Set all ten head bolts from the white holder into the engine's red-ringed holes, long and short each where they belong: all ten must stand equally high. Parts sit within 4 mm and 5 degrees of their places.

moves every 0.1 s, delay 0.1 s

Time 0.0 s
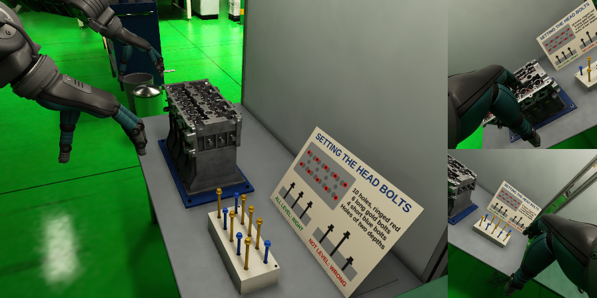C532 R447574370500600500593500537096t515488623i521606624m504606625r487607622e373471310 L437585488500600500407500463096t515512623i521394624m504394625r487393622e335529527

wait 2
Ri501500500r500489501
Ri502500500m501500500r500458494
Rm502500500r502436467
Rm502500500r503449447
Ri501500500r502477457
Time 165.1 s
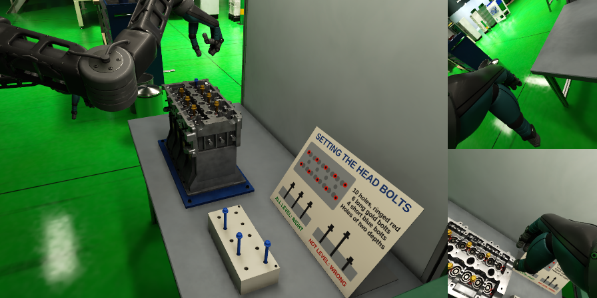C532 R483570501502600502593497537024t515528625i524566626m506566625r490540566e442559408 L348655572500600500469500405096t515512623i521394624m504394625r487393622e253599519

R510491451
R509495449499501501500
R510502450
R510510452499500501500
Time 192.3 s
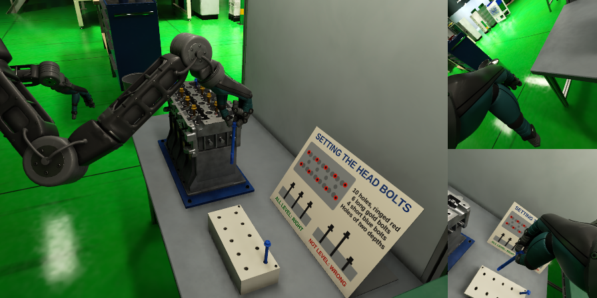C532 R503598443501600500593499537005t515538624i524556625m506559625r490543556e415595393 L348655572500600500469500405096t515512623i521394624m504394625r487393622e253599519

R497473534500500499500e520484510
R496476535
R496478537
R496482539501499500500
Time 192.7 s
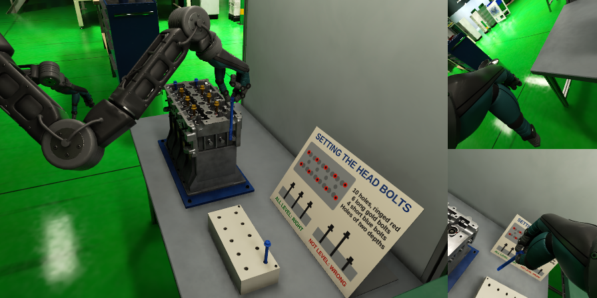C532 R502586458502600500593498537005t515538624i524556625m506559625r490543556e423588397 L348655572500600500469500405096t515512623i521394624m504394625r487393622e254599519

R497486540
R496491542
R495493544
R495496545e517477514
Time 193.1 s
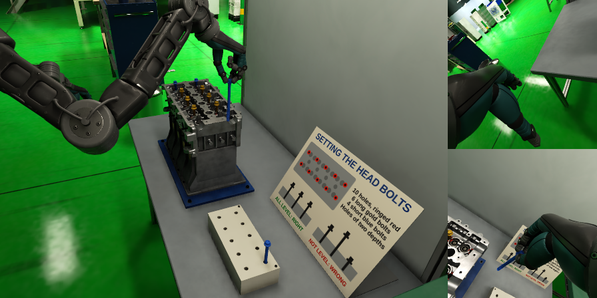C532 R501581473502600501593498537005t515538624i523556625m506559625r490543556e431581403 L348655572500600500469500405096t515512623i521394624m504394625r487393622e254599519

R495499544
R496504540
R496509534
R497516522
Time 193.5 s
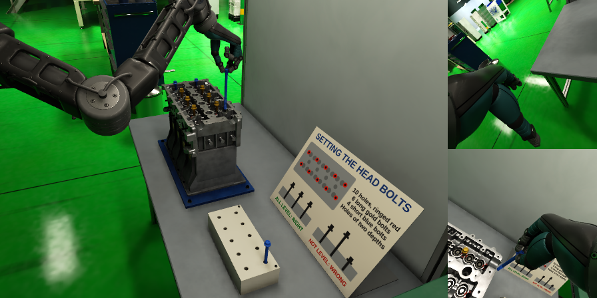C532 R498580493502600501593498537005t515538624i523556625m506559625r490543556e438572410 L348655572500600500469500405096t515512623i521394624m504394625r487393622e254599519

R497519511
R498517504
R500511501
R501505500500500499500
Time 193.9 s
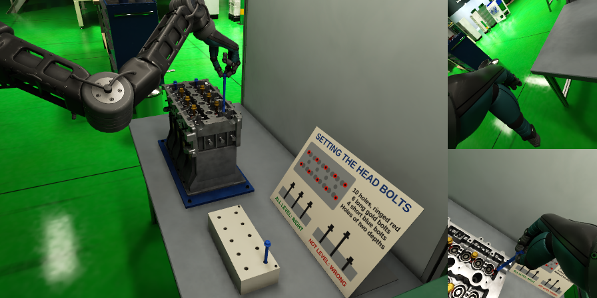C532 R497587499502600501593498537005t515538624i523556625m506559625r490543556e438572412 L348655572500600500469500405096t515512623i521394624m504394625r487393622e254599519

hold
hold
hold
hold
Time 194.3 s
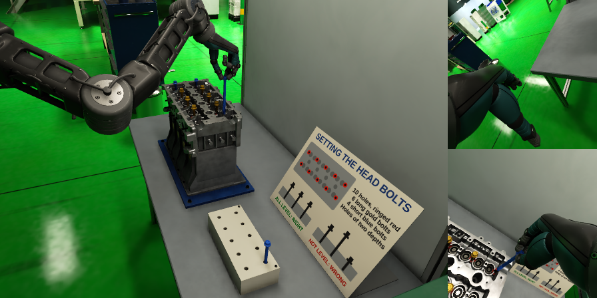C532 R497588499503600501593497537005t515538624i523556625m506559625r490543556e437573412 L348655572500600500469500405096t515512623i521394624m504394625r487393622e254599519

hold
Rt501511496m500492496
hold
hold
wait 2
